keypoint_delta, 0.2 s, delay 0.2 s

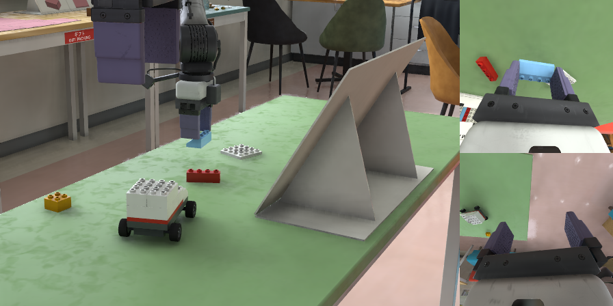R -77 106 633, 0 100 0, -20 0 -98, 94. L -63 380 1416, 0 100 0, 31 0 95, 56. Base. Camera 1151, 0 29 96, 100 -2 0

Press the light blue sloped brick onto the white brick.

R500500500 L491487429516500481486500518 B500500500
